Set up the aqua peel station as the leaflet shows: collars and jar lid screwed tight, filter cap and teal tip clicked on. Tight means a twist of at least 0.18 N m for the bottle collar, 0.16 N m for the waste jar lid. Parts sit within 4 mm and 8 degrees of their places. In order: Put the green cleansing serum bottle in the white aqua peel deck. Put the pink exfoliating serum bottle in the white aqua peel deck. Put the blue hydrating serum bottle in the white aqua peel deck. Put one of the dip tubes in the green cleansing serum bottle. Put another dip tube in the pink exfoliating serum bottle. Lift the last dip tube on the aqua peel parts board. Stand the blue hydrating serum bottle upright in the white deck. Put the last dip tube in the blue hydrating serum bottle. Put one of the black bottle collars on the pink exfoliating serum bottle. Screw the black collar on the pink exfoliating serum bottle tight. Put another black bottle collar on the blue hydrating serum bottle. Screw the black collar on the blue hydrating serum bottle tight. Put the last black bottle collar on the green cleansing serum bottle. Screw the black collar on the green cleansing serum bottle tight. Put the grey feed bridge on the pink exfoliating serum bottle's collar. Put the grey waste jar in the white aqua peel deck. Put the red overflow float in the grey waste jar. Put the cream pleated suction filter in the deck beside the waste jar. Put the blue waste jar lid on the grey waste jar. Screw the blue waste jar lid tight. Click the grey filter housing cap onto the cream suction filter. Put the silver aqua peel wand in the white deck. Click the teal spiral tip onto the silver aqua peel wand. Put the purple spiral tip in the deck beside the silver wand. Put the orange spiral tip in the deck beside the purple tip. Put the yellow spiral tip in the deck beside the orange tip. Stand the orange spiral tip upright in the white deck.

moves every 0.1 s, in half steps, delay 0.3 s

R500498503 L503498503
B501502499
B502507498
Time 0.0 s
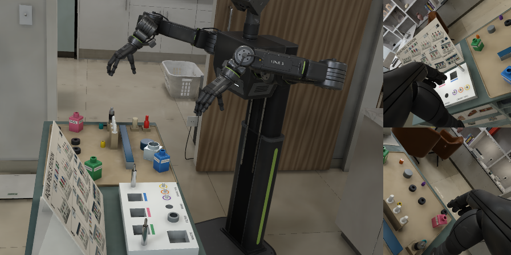C523 R444642705500600500414500448081t513490603i518589604m503589605r489590602l476588586e463608793 L527637613500600500586500552080t513510603i518411604m503410605r489410602l476412586e623600624

R503500500 B504513496
B507520493
B510527491
B512533489
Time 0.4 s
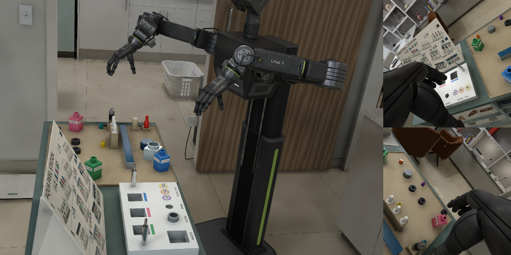C523 R444642704500600500414500449081t513490603i518589604m503589605r489590602l476588586e464608791 L527637612500600500586500551080t513510603i518411604m503410605r489410602l476412586e623600620

B514539488
R503498500 B516544486
L503500500 B517549484
B519553483
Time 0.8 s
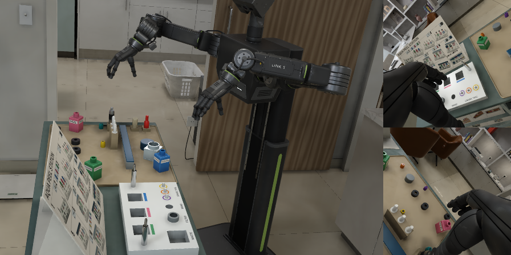C523 R446642693500600500412500452081t513490603i518589604m503589605r489590602l476588586e468608780 L525637598500600500588500548080t513510603i518411604m503410605r489410602l476412586e622600604

B520556482
B521559480
B523562479
B523563479
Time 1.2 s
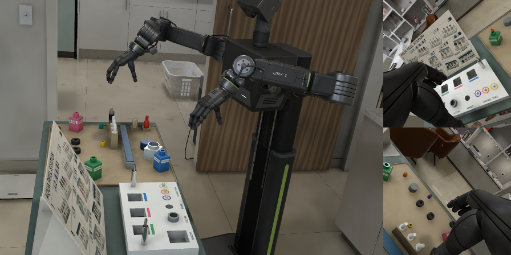C523 R448642676500600500410500456081t513490603i518589604m503589605r489590602l476588586e475608761 L523637577500600500590500544080t513510603i518411604m503410605r489410602l476412586e619600578

B523564479
B523564479
B523564480
B523562480
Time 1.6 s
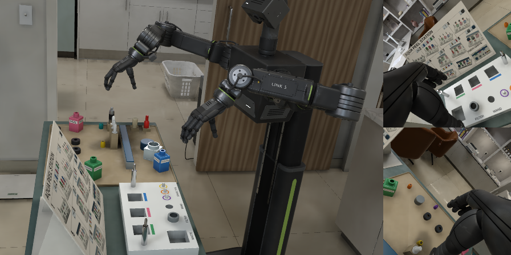C523 R449642655500600500407500462081t513490603i518589604m503589605r489590602l476588586e481608739 L517637552500600500593500538080t513510603i518411604m503410605r489410602l476412586e613600547

B522560480
B521557481
B520554482
B518550484
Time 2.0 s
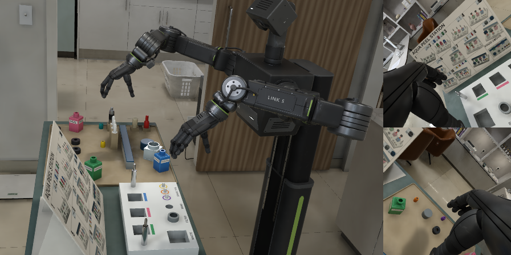C523 R449642634500600500405500468081t513490603i518589604m503589605r489590602l476588586e486608716 L510637527500600500595500532080t513510603i518411604m503410605r489410602l476412586e606600516

B516546485
B514541487
B513535489
B511529490
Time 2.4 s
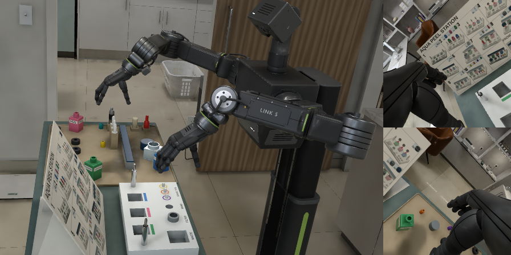C523 R448642618500600500404500473081t513490603i518589604m503589605r489590602l476588586e489608698 L503637507500600500596500527080t513510603i518411604m503410605r489410602l476412586e598600492

B508523492
B505516495
B503509497
hold
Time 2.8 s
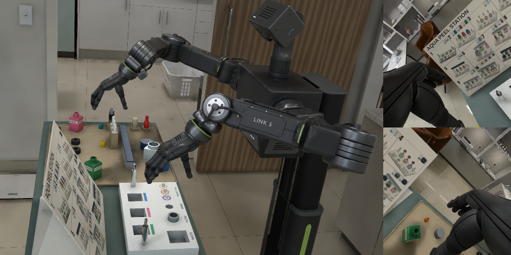C523 R446642608500600500403501476081t513490603i518589604m503589605r489590602l476588586e491608687 L499638496500600500597500524080t513510603i518411604m503410605r489410602l476412586e593600477

hold
hold
hold
hold
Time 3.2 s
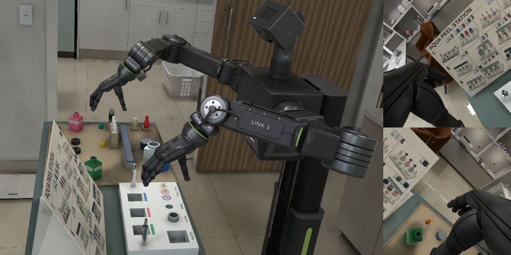C523 R446642607500600500403500477081t513490603i518589604m503589605r489590602l476588586e491608685 L498637494500600500597500523080t513510603i518411604m503410605r489410602l476412586e592600475

hold
Rr500497501
Ri501500500m501500500r500480499l501490505
Ri502500500r501451484l504464503
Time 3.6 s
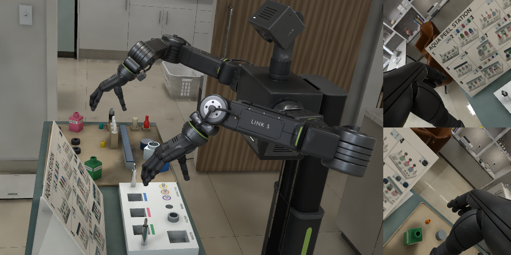C523 R446642606500600500403500477081t513490603i518589604m503589605r489590602l476588586e491608685 L498637494500600500597500523080t513510603i518411604m503410605r489410602l476412586e592600475

Rm502500500r502451462l506447484
Rr502470458l504459462
Rr501492474l502483464
Rl500500481
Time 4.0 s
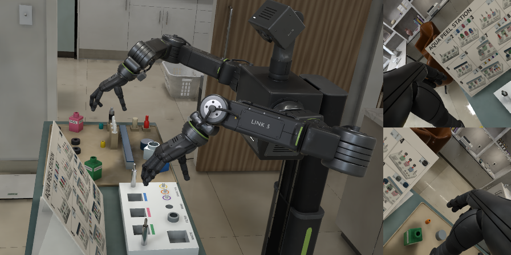C523 R446642607500600500403500477081t513490603i519589604m505589605r490541585l480549588e491608685 L498637494500600500597500523080t513510603i518411604m503410605r489410602l476412586e592600475

Rl501500496
Rr500500498l501500498
R507500498497502497500r500501497
R515502489490504491500
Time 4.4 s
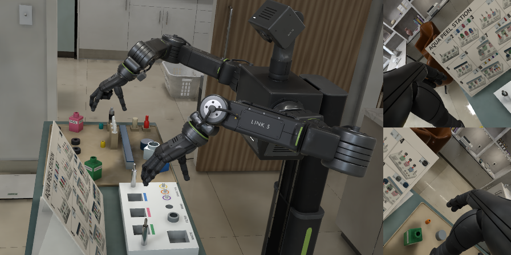C523 R446642606500600500403500477081t513489603i520589604m505589605r491533559l482532553e491608685 L498637494500600500597500523080t513510603i518411604m503410605r489410602l476412586e592600475

R526506478478508480500r500500498e500498500
R538508464466512469500l500500499e501496501
R552506452456518457500e501494501
R565498440445526444500e501496501
R578486430439534431500e501494501
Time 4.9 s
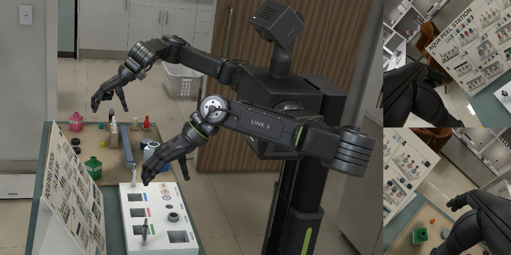C523 R449643603508599492402506480081t513489603i520589604m506589605r491534556l483532551e491608685 L498637494500600500597500523080t513510603i518411604m503410605r489410602l476412586e592600475

R584472423434544415500e501496501
R584454420430554398500e501496501
R578434420430564381500e501498501
R564412423433572366500e501496501
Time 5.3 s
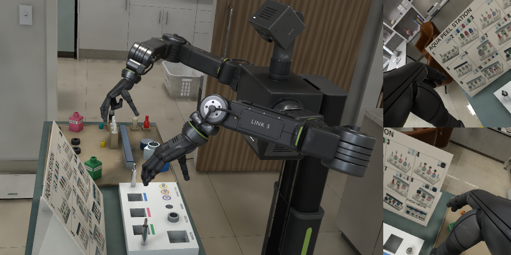C523 R462642591536583458407534489081t513489603i520589604m506589605r492534556l482532550e491607685 L498637494500600500597500523080t513510603i518411604m503410605r489410602l476412586e592600475

R545396433438578351500e501496501
R520386442444580335500e501496501
R491388457451582322500e501498501
R463396469456580311500e501498501
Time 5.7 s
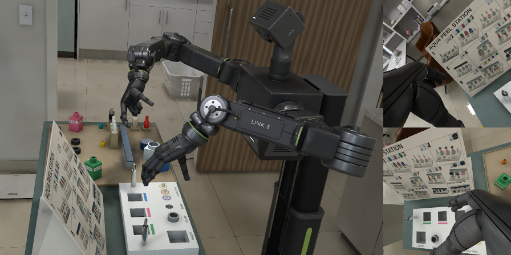C523 R475629575549523416449586494081t513489603i520589604m506589605r492534556l482532550e491605685 L498637494500600500597500523080t513510603i518411604m503410605r489410602l476412586e592600475

R440414483461578305500e501496501
R423438498464572299500e501498501
R415466509468568298500
R414490517470562299500
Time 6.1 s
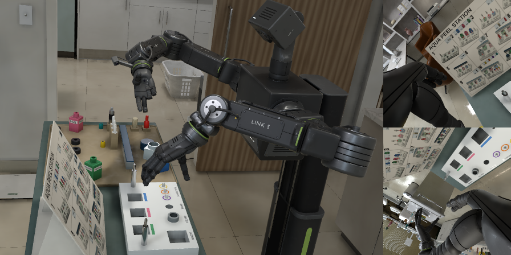C523 R471608567492469405543585469081t513489603i520589604m506589605r492534556l482532550e492604685 L498637494500600500597500523080t513510603i518411604m503410605r489410602l476412586e592600475

R423514522470558305500
R436532526470556313500
R450544528471554324500
R464552527473550337500
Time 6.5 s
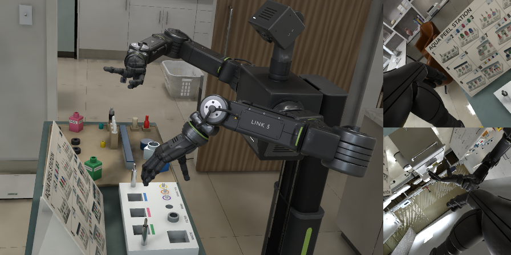C523 R454603568433504426574492433081t513489603i520589604m506589605r492534556l482532550e493602686 L498637494500600500597500523080t513510603i518411604m503410605r489410602l476412586e592600475

R479552526475546352500e499502499
R491552524480544368500e499502499
R500546521484538387500e499502499
R505540518487532407500e500500500
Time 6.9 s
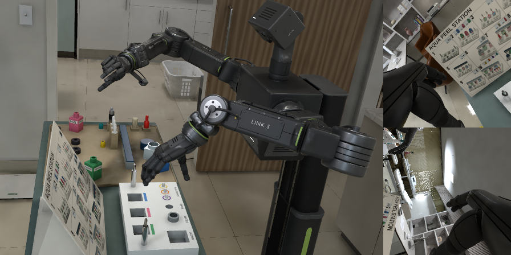C523 R446613573448561440505432427081t513489603i520589604m506589605r492534556l482532550e493601686 L498637494500600500597500523080t513510603i518411604m503410605r489410602l476412586e592600475

R508530515491526427500e500496497
R509522511495520446500e500496497
R507512507497512468500e500496497
R504506504498506485500
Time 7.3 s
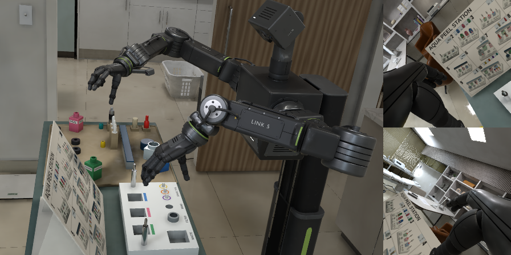C523 R446622576484579441445443439081t513489603i520589604m506589605r492534556l482532550e493602686 L498637494500600500597500523080t513510603i518411604m503410605r489410602l476412586e592600475

hold
hold
hold
R503498503
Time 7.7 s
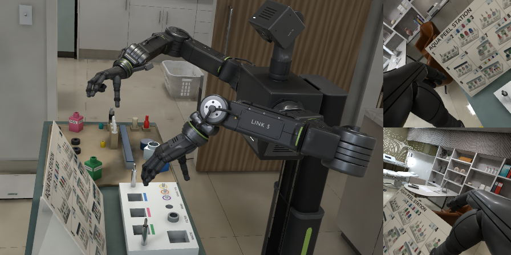C523 R447624577495580440431454445081t513489603i520589604m506589605r492534556l482532550e493601686 L498637494500600500597500523080t513510603i518411604m503410605r489410602l476412586e592600475

hold
R504496504
hold
R504498504
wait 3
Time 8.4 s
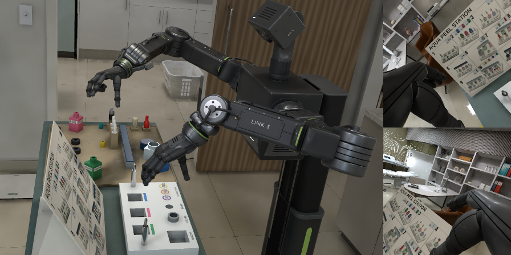C523 R448624577495580440431454445081t513489603i520589604m506589605r492534556l482532550e493601687 L498637494500600500597500523080t513510603i518411604m503410605r489410602l476412586e592600475

R496506513506498500500t500505501i500492501m500495500
R490516526511496499500
R482540540521494498500t500504501i500494500m500495500
R477566549527494497500t500506500i500498500m500495500
R477588552532492497500t500502500m500499500
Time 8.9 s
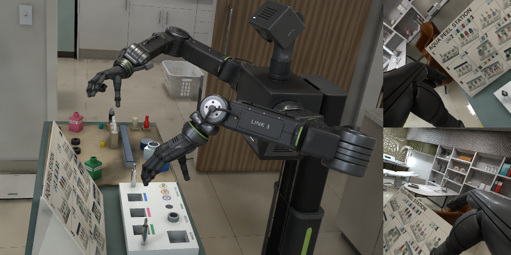C523 R447625578496581441431455444080t513492604i520584605m506587605r492534556l482532550e494601687 L498637494500600500597500523080t513510603i518411604m503410605r489410602l476412586e592600475

R477602552534490498500t500513501i500493501m500494500r500500499l500501499
R480606549534490498500t500501500i500499500m500498500r500501500l500501500e491524495
R480604549534490498500t500511501i500495501m500494500r500500499l500500499
R481602548534490501500t500496499i500503499m500501500r500500501l500500501
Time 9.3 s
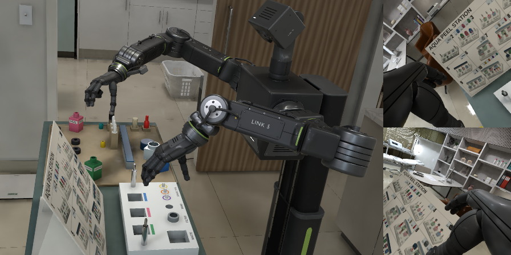C523 R443637587499589455433466434071t513498605i520580605m505582605r492534556l482532550e494605689 L498637494500600500597500523080t513510603i518411604m503410605r489410602l476412586e592600475

R483604552534490501500m500501500
R481606553536492503500
R480604555534492504500e488522484
R484596550531492504500t500499500
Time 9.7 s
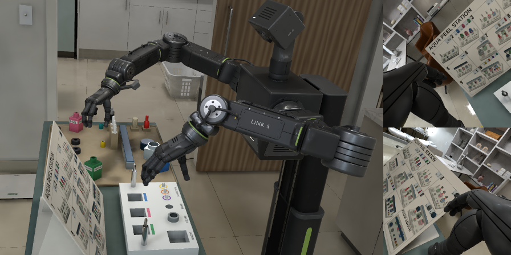C523 R439656596502597474437481425062t513503605i520577606m505579605r492534555l482533550e492609688 L498637494500600500597500523080t513510603i518411604m503410605r489410602l476412586e592600475

R489584544527492503500
R494566530519496503500
R501550517511498502500
R502528507
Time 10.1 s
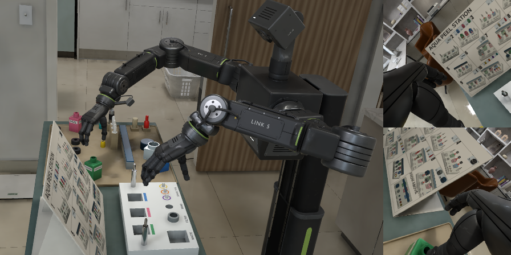C523 R436674605501600493442495419068t513499604i520579605m505579605r492534556l482533550e491613686 L498637494500600500597500523080t513510603i518411604m503410605r489410602l476412586e592600475

hold
hold
hold
hold
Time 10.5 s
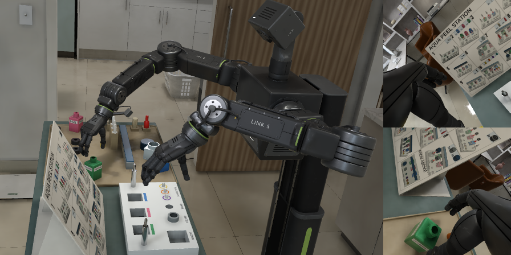C523 R435682608500600500443500418068t513499604i520579605m505579605r492534556l482533550e490615685 L498637494500600500597500523080t513510603i518411604m503410605r489410602l476412586e593600475

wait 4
R500514497
R500530494
R501548496
R501556499
R503550500e492520485
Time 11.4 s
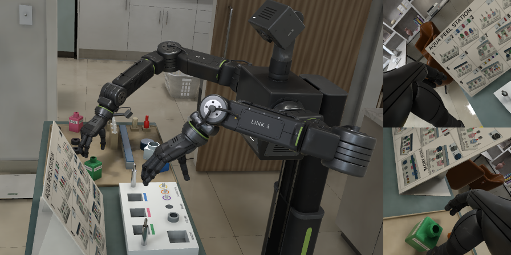C523 R435684608500600500443500418068t513499604i520579605m505579605r492534556l482533550e489617684 L498637494500600500597500523080t513510603i518411604m503410605r489410602l476412586e592600475

R503540500t500503500i500495500m500497500
R501524501t500509500i500490500m500492500
Rt500513500i500486500m500488500
Rt500512500i500487500m500488500
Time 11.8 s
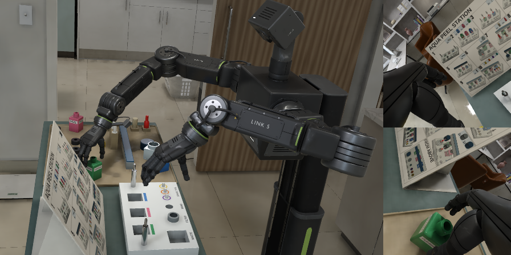C523 R435693607500600500443500418068t513499604i520579605m505579605r492534556l482533550e488620682 L498637494500600500597500523080t513510603i518411604m503410605r489410602l476412586e592600475

Rt500511500i500495500m500489500
R503500500t500499500i500501500m500495500
Rt500503500i500498500m500498499r500500499
Rt501516497i499492499m500493497r500500498l500500498
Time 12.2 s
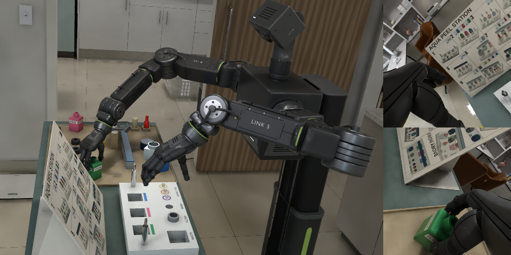C523 R435695607500600500443500418042t513511605i520565605m505566605r492534556l482533550e488621681 L498637494500600500597500523080t513510603i518411604m503410605r489410602l476412586e592600475

R503498503t502528494i499486498m499489497r500500497l501500498
R503488503t503530492i499486497m499487496l501500498
R503478503t503531492i499484497m499485496r500500498l501500498
R503468503r500500498
R503466503r500500498l500500498
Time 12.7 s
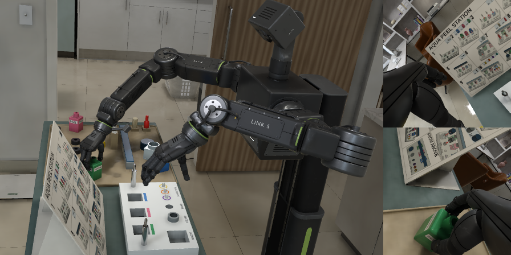C523 R435696607500600500443500418039t512513604i520564605m505564605r492534554l482533549e488621682 L498637494500600500597500523080t513510603i518411604m503410605r489410602l476412586e592600475

R502472504t503531491r500500498l500500498
hold
R501494501r500500498l500501498
hold
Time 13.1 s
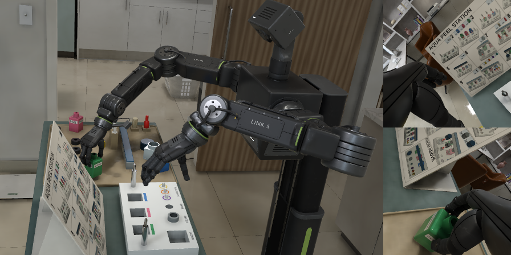C523 R435691608500600500443500418038t513513605i520563605m505563605r492534551l482533546e489619683 L498637494500600500597500523080t513510603i518411604m503410605r489410602l476412586e593600475

hold
R514484491500496500500t502529492r500501498l500501499
R527472479500492500500
R550466457500482500500
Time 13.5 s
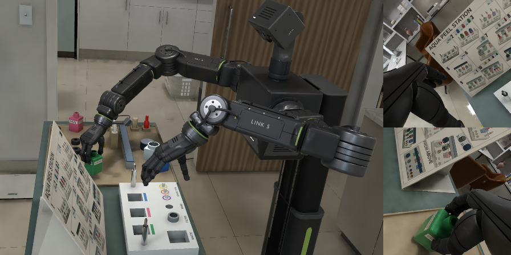C523 R435690608500600500443500418038t513513605i520564605m505564605r492534549l482534544e489619683 L498637494500600500597500523080t513510603i518411604m503410605r489410602l476412586e592600475

R571468435500474500500t502528493i499485497m500487496r500501499e492480479
R585476415499470499500t502527493l500500499e487484467
R591482407499468499500e484484455
R590486401499466499500i498486497r499501499e480490441
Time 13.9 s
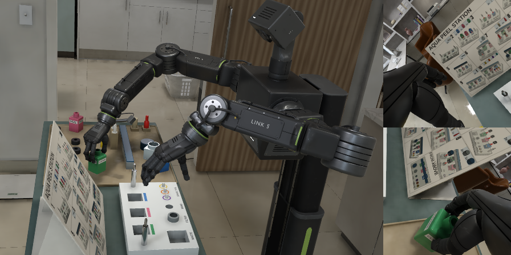C523 R442685601500600501450500413038t513513605i520564605m505564605r492535548l482535543e489616682 L498637494500600500597500523080t513510603i518411604m503410605r489410602l476412586e593600475

R587488396500466500500
R583488389500466500500
R578486385500466500500
R575488382499466499500e484506399
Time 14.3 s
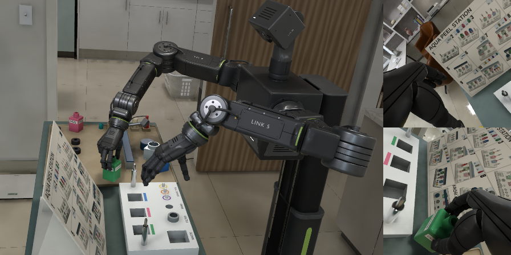C523 R457683583500600500469500405038t513513605i519564605m505564605r491536547l482535542e485613673 L498637494500600500597500523080t513510603i518411604m503410605r489410602l476412586e592600475

R574490381499466499500e489508393
R570492382497466500500t502528492i499485496e495516393
R564494385499468501500e502522394
R556496383497468500500e509532389
